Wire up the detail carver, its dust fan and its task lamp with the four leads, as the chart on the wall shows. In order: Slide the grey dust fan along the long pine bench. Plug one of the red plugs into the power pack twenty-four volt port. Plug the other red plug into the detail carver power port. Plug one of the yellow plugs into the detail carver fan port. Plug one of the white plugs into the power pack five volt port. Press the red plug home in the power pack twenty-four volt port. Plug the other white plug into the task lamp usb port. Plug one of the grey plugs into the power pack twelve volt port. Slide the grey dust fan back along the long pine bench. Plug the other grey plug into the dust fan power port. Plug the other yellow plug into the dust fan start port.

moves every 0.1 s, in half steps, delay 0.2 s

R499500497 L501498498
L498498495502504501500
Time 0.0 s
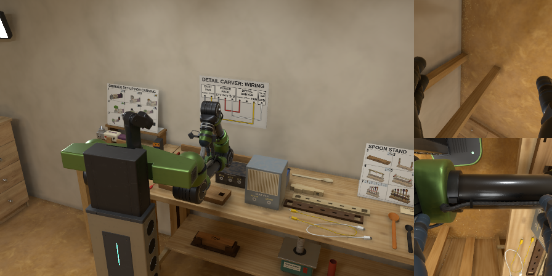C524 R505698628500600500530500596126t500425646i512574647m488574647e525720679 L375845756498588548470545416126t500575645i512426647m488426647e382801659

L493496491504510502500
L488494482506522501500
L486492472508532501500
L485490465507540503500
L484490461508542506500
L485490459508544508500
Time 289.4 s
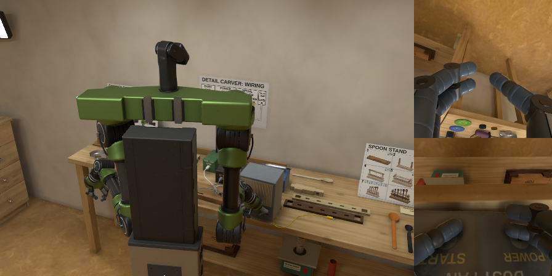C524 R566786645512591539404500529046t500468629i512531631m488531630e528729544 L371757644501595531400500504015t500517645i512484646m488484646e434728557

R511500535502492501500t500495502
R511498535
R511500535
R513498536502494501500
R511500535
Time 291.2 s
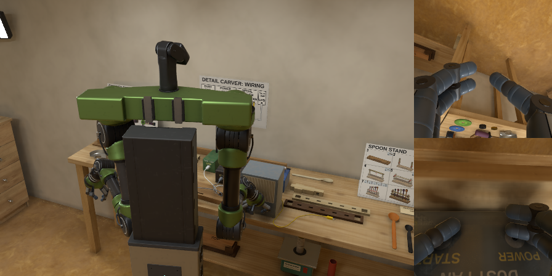C524 R568786652510591540403499525048t500467630i512531631m488531631e528730550 L372757644501595531400500504015t500517645i512484646m488484646e434728557

R509498530t500499501
R508498532
R508498532t500499501m500500501
R508498532
R510498533
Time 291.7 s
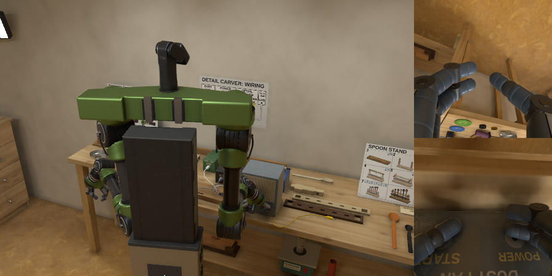C524 R569786654509591540403499524047t500468630i512531631m488532631e529730553 L372757644501595531400500504015t500517645i512484646m488484646e434728557

R510498533t500498501
R510498533
R508500532
R508500532t500497501
R507500534
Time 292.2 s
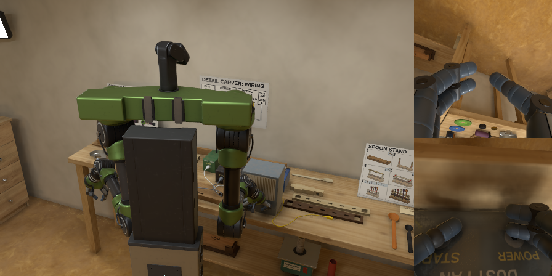C524 R570786657509591540403499524046t500469629i512531631m488532631e529731555 L371757644501595531400500504015t500517645i512484646m488484646e434728557

R508500532m500500501
R509500530
R508500527
Rt500496502
hold
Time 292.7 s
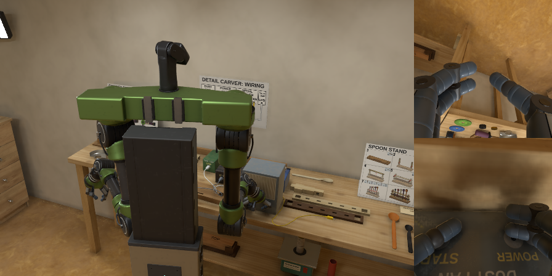C524 R571786659509591540403499524046t500468629i512531631m488531630e530731558 L371757644501595531400500504015t500517645i512484646m488484646e434728557

hold
Rm500501501
hold
R503498514t500498501i500499499m500500501
R497492501500500500500i500499500
R487484485t500499501
R467468466498498499500t500505499i500497499m500497499
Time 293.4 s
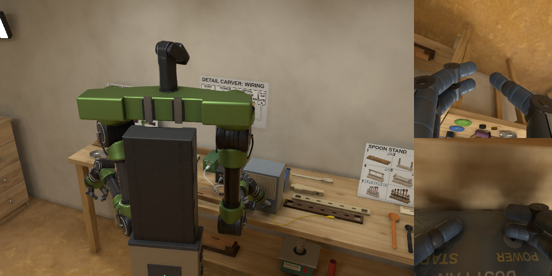C524 R571786660509591540403499524046t500468629i512531630m488531630e530731558 L372757644501595531400500504015t500517645i512484646m488484646e434728557

R447458451496496500500t500511496i500493498m500493497
R430448455493488501500t500514494i500490497m500490496
R422442468491478500500t500501501i500498501m500498501
R412440486488470502500t500498503i500500502m500500502
R404438500487466501500t500496504i500502502m500502502
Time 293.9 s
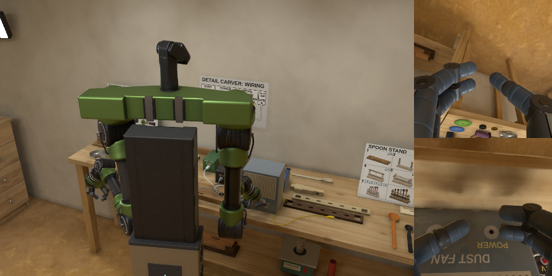C524 R560778653507592538402500519027t500479626i512523629m488523628e530730550 L372757645501595531400500504015t500517645i512484646m488484646e434728557

R398440508486466503500t500501500i500499500m500499500
R396442514486466503500t500501500i500498500m500498500
R398444519488464503500t500503499i500497499
R401448527488462502500t500501501i500498500m500498500
R407448538490458502500t500502500i500498500m500498500
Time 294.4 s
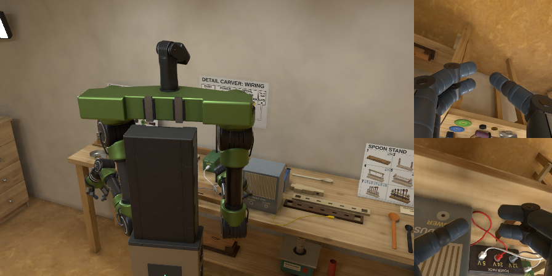C524 R541766655499595530400500496030t500477629i512523630m488523630e532730553 L372757645501595531400500504015t500517645i512484646m488484646e434728557

R411452549488456502500t500501501
R416458562488454502500t500503499i500498500m500498500
R420464570488454502500t500499500i500500501m500500501
R431470568490460502500t500500501i500499500m500499500
R445474557495468502500
